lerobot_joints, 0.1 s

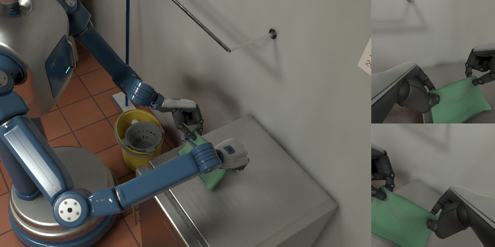R joints 55 33 -43 83 76 -67 -16, 850 -138 950, -1 20 -98, 64 75 15, 0, tips 23 55 174, 24 82 177, 10 64 89, -14 61 80, -31 59 72. L joints 30 8 -47 119 -20 -102 93, 714 -24 946, 48 -32 -82, -70 -70 -14, 0, tips 25 -57 175, 24 -80 177, 10 -64 89, -14 -61 80, -31 -59 72. Torso joints 364. Camera 846 -1044 2176, -11 65 -75, 98 22 4
{"right_j1.pos": 54.8, "right_j2.pos": 32.9, "right_j3.pos": -42.5, "right_j4.pos": 83.4, "right_j5.pos": 76.2, "right_j6.pos": -67.4, "right_j7.pos": -16.1, "right_grip.pos": 0, "right_thumb_x.pos": 23.3, "right_thumb_y.pos": 55.1, "right_thumb_z.pos": 174.5, "right_index_x.pos": 24.3, "right_index_y.pos": 81.6, "right_index_z.pos": 176.7, "right_middle_x.pos": 9.6, "right_middle_y.pos": 63.9, "right_middle_z.pos": 89.5, "right_ring_x.pos": -14.0, "right_ring_y.pos": 60.7, "right_ring_z.pos": 79.6, "right_little_x.pos": -31.0, "right_little_y.pos": 59.4, "right_little_z.pos": 72.3, "left_j1.pos": 29.6, "left_j2.pos": 7.8, "left_j3.pos": -46.7, "left_j4.pos": 118.6, "left_j5.pos": -20.3, "left_j6.pos": -101.6, "left_j7.pos": 92.9, "left_grip.pos": 0, "left_thumb_x.pos": 24.6, "left_thumb_y.pos": -56.9, "left_thumb_z.pos": 175.0, "left_index_x.pos": 23.6, "left_index_y.pos": -80.2, "left_index_z.pos": 177.0, "left_middle_x.pos": 9.6, "left_middle_y.pos": -63.8, "left_middle_z.pos": 88.7, "left_ring_x.pos": -14.2, "left_ring_y.pos": -61.2, "left_ring_z.pos": 79.6, "left_little_x.pos": -31.2, "left_little_y.pos": -59.4, "left_little_z.pos": 71.9, "t1.pos": 363.8}

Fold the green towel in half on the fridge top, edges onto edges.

{"right_j1.pos": 54.0, "right_j2.pos": 30.6, "right_j3.pos": -38.3, "right_j4.pos": 79.4, "right_j5.pos": 81.5, "right_j6.pos": -62.8, "right_j7.pos": -22.0, "right_grip.pos": 0, "right_thumb_x.pos": 23.5, "right_thumb_y.pos": 75.9, "right_thumb_z.pos": 166.4, "right_index_x.pos": 26.1, "right_index_y.pos": 60.3, "right_index_z.pos": 168.5, "right_middle_x.pos": 9.5, "right_middle_y.pos": 64.0, "right_middle_z.pos": 89.5, "right_ring_x.pos": -14.2, "right_ring_y.pos": 61.0, "right_ring_z.pos": 79.5, "right_little_x.pos": -30.5, "right_little_y.pos": 59.4, "right_little_z.pos": 72.1, "left_j1.pos": 32.9, "left_j2.pos": 10.0, "left_j3.pos": -48.8, "left_j4.pos": 117.5, "left_j5.pos": -24.4, "left_j6.pos": -99.0, "left_j7.pos": 91.2, "left_grip.pos": 0, "left_thumb_x.pos": 24.5, "left_thumb_y.pos": -78.4, "left_thumb_z.pos": 166.1, "left_index_x.pos": 27.1, "left_index_y.pos": -57.6, "left_index_z.pos": 167.7, "left_middle_x.pos": 9.5, "left_middle_y.pos": -63.5, "left_middle_z.pos": 89.1, "left_ring_x.pos": -14.4, "left_ring_y.pos": -61.5, "left_ring_z.pos": 79.4, "left_little_x.pos": -30.6, "left_little_y.pos": -59.4, "left_little_z.pos": 71.8, "t1.pos": 363.2}
